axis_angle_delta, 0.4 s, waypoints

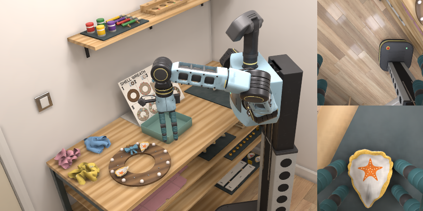R -152 -626 31, 0 0 -100, 96 -28 0, 57, tips 19 -36 131, 19 37 131, -19 36 131, -19 -37 131. L 451 356 525, 0 0 -100, 0 -100 0, 112, tips 19 66 131, 19 -66 131, -19 -66 131, -19 66 131. Base. Camera 495 1372 1242, -2 -85 -53, -99 8 -10

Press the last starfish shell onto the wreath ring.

right position: 0.0 0.1 0.1; gripper: 3.3; thumb: 0.0 0.7 0.0; index: 0.0 -0.7 -0.1; middle: 0.0 -1.5 0.0; ring: 0.0 1.5 0.0
left position: 0.0 0.0 0.0
base: 0.0 0.0 0.0
